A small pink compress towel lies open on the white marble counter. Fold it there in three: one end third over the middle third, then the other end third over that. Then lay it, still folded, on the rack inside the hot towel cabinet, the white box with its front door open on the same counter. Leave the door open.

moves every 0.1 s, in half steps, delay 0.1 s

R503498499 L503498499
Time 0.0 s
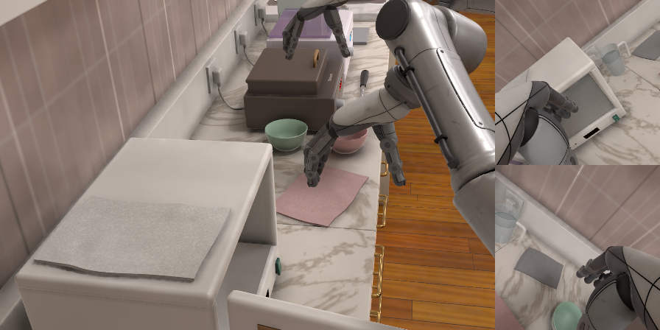C530 R532614568500600500403500523104t509490633i525612635m507613635r489613631e614601620 L534617444500600500597500477104t509510633i525388635m506387635r489387631e570597357

R506512497500490500500t501503501i500497501m500496500r500496500
R511534492499476502500t501507501i500493501m500493500r500493500
R514548492499468502500t502510500i500490500m500490500r500490500
R515550490499466502500t502510500i500490499m500490500r500490500 L503498502
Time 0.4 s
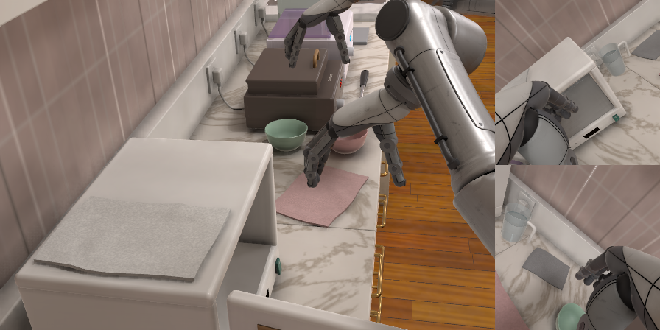C530 R533619566500600500401500511095t510496634i525606636m507607635r489607631e616604621 L534617444500600500597500477104t509510633i525388635m506387635r489387631e570597357

R513550489499464502500t501509500i500491499m500489500r500490500
R513550489499464502500t501509500i500491500m500489500r500490500
R514550487499466502500t502510500i500491500m500489500r500489500
R514550487499466502500t502510500i500490500m500490500r500489500
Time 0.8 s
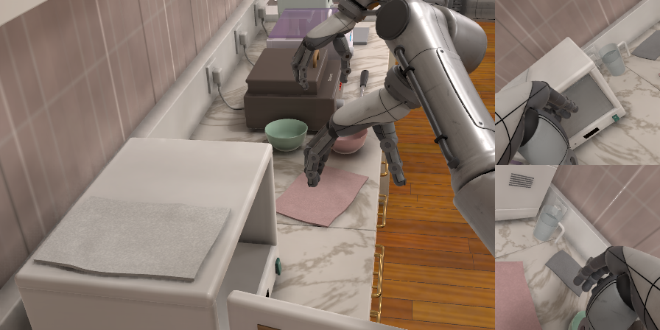C530 R535630564499600500401499484069t512508634i525593635m506593635r489594631e623610623 L534617444500600500597500477104t509510633i525388635m506387635r489387631e570597357

R515552490499464502500t502510500i500495500m500495500r500495500
R513550489497464501500t501503500i500495500m500495500r500495500
R513550489498466499500t500503500i500496500
R514550487500466500500t500502500i500498500m500499500
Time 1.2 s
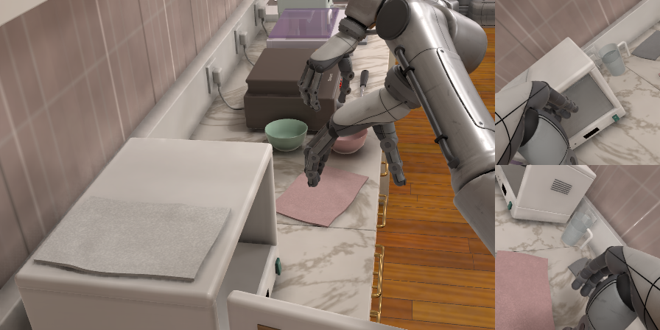C530 R538642561498600499409498458052t513517634i525585635m506584635r489585631e629616625 L534617444500600500597500477104t509510633i525388635m506387635r489387631e570597357

R514550487499464502500t501513498i500493499m500497499
R513550489499464502500t500501500i500499500m500499500
R513550489499466502500t500505500i500496500m500497500
R514550487499466502500t499495501i500502501m500501501
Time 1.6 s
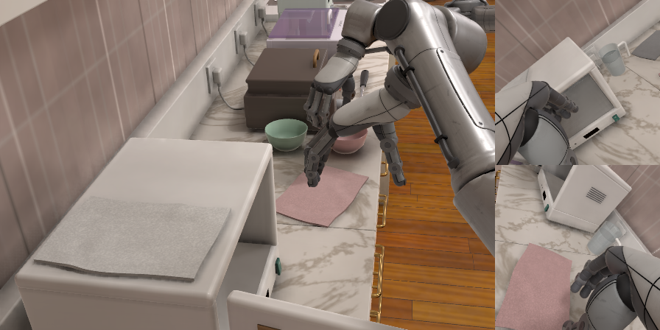C530 R540653559498600499424497436042t514523634i525581635m506582635r489583631e631620625 L534617444500600500597500477104t509510633i525388635m506387635r489387631e570597357

R513550489500466500500m500501500
R513550489500464500500
R511536492497474501500
R506514497t500499500
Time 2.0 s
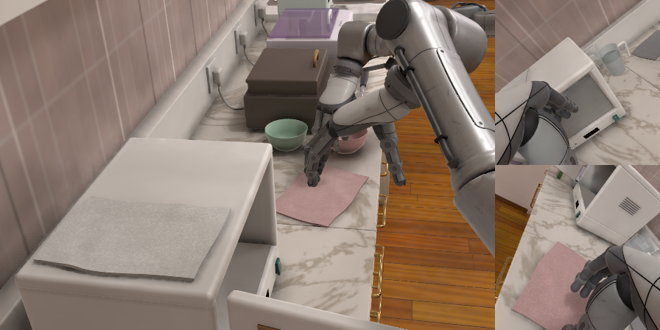C530 R543664556498600498443497418046t514520634i525582636m506583635r489583631e632624624 L534617444500600500597500477104t509510633i525388635m506387635r489387631e570597357

R503500499500498500500
hold
hold
hold
R503498499
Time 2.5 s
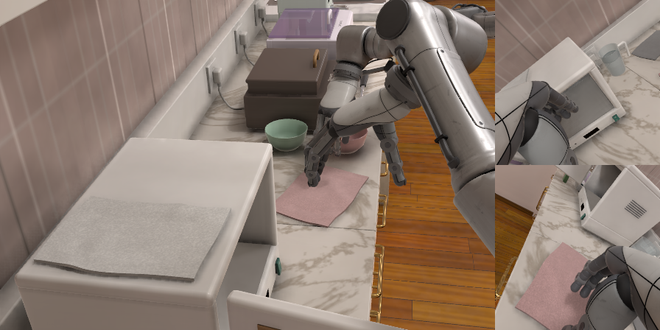C530 R543665556498600497445496417047t513519634i525582636m506583635r489583631e632625623 L534617444500600500597500477104t509510633i525388635m506387635r489387631e570597357

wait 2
R503502499
R500530500500498500500
R497558501
R496564500500498500500
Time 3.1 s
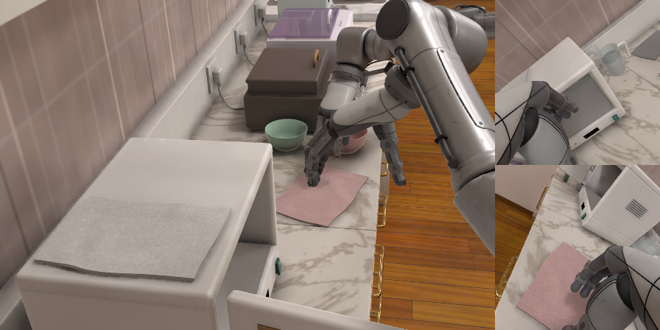C530 R543668556498600497445496416047t513519634i525582636m506583635r489583631e632626623 L534617444500600500597500477104t509510633i525388635m506387635r489387631e570597357

R498556499
R500544500
R503532499
R503516499
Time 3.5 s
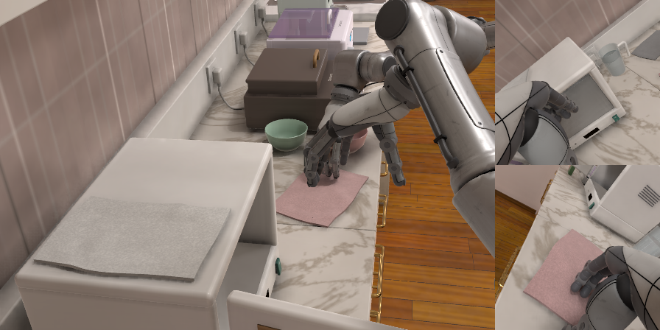C530 R542680556498600497446496416047t513519634i525582636m506583635r489583631e632632620 L534617444500600500597500477104t509510633i525388635m506387635r489387631e570597357

hold
Ri500501500
hold
Rt500502500i500498500m500499501r500498500
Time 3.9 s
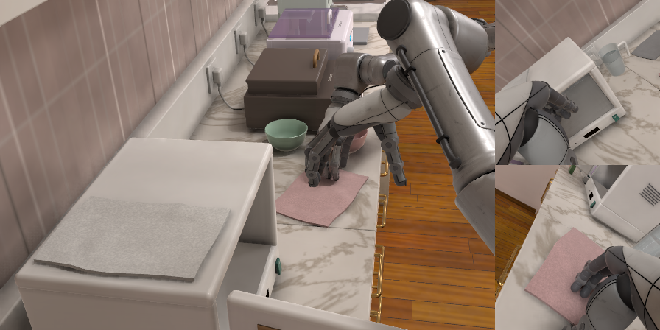C530 R542681556498600497446496416047t513519634i525581636m506582635r489583631e632633620 L534617444500600500597500477104t509510633i525388635m506387635r489387631e569597357

R503504502t501505500i500494500m500496501r500495500
R503496502t501509500i500491500m500492500r500492500
Rt502511500i500488500m500490500r500490500
Rt502511500i500488500m500489500r500489500
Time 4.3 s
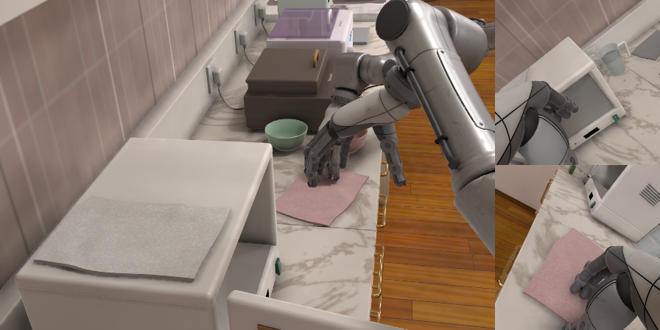C530 R542681556498600497446496416038t514523634i525577636m506578635r489578631e632633620 L534617444500600500597500477104t509510633i525388635m506387635r489387631e569597357

R503498499t502510500i500491500m500489500r500489500
R503498499t501509500i500494499m500495500r500495500
Rt500503500i500496499m500495500r500495500
Rt500501500i500499500m500499500
